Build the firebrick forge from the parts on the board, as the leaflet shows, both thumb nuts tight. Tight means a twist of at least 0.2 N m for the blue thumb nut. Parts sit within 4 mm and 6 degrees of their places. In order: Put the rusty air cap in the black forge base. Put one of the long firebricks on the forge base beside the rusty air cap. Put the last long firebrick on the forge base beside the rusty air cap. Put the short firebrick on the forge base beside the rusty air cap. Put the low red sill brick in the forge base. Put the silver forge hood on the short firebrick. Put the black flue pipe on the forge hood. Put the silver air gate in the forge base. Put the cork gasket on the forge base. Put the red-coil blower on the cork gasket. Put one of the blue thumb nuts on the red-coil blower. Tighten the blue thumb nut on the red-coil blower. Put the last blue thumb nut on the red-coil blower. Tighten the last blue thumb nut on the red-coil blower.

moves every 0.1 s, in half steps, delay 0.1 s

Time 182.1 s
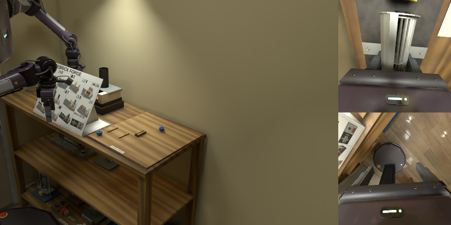C525 R382656555500600500523500403110e314626500 L357686723500600501439500420064e311561698

hold
hold
L497488498
L498476496
L502454494
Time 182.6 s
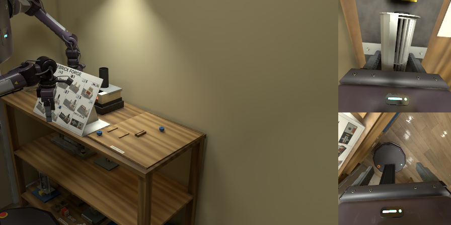C525 R382656555500600500523500403110e314626500 L357685723500600501439500420072e310561698

L504430491
L512412484500498500500
L522402477500498500475
L536402469500498500500
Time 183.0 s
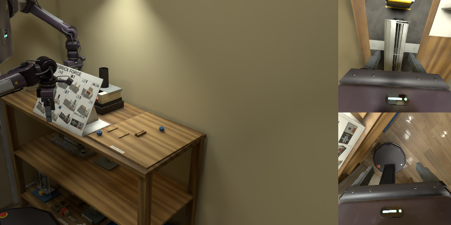C525 R382656555500600500523500403110e314626500 L359671722500600501440501420072e302558698

L549408461
L559418451499496502500
L565428443499496502500
L568440439500496500500
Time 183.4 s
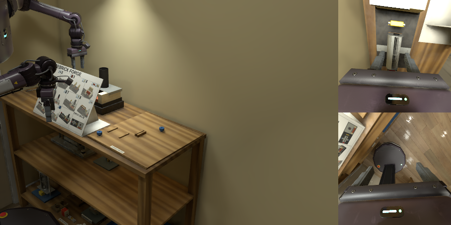C525 R382656555500600500523500403110e314626500 L369651714500600501442501419047e301556698

L570448433500496500500
L572456427500496500500
L572464424499496502500
L573470422499496502500e580472490
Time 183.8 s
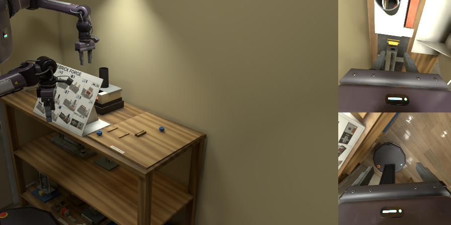C525 R382656555500600500523500403110e314626500 L385639700500600501444501417047e313554698

L571474421500494500500e586458482
L571474418501494498500e584452475
L566478415500496500500e584454468
L563476412500496500500e580458463
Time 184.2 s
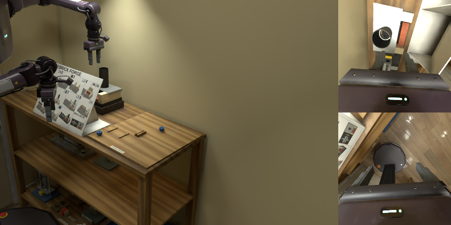C525 R382656555500600500523500403110e314626500 L401634683500600501448501415047e331546695

L559476411500494500500e577466457
L557476410e573478455
L557478407498496499500e574482448
L553478405498494499500e569474441
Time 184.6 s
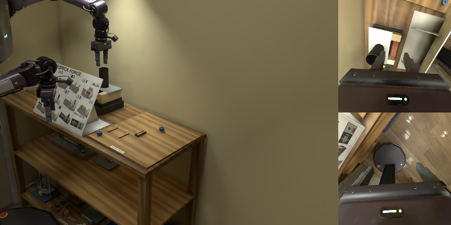C525 R382656555500600500523500403110e314626499 L415629664499600501450501413047e348539686

L552476404e568480436
L547480400501496498500e563488435
L538488396500494500500e557484430
L523500395500494500500e549488431
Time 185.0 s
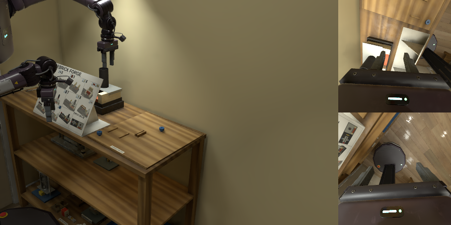C525 R382656555500600500523500403110e314625499 L427624643500600501454501411047e363534672

L512512394e543504440
L498528399498496499500e539520447
L490544403498496499500e536528452
L483560412
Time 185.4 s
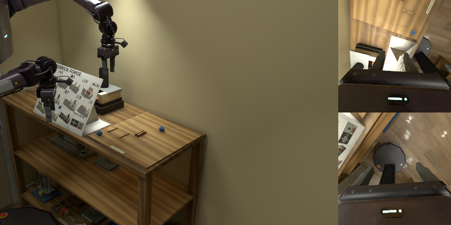C525 R382656555500600500523500403110e314626499 L431627619499600501457501410047e373534659

L479570422500498500500
L479580434498496499500
L481590446
L482598457
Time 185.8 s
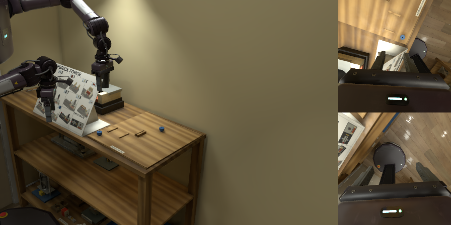C525 R382656555500600500523500403110e314626499 L427643602499600501459500409047e379544650

L485602466500498500500
L488604476
L492604484
L494596491
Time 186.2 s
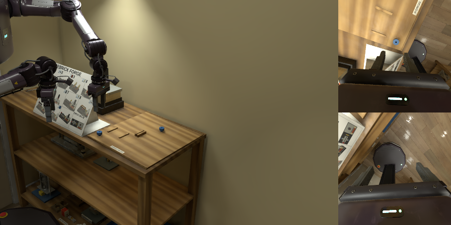C525 R382656555500600500523500403110e314626499 L424666594499600501461500408047e383559642

L495584496
L498560499500500497500e498536476
L497536500e499520482
L497516500
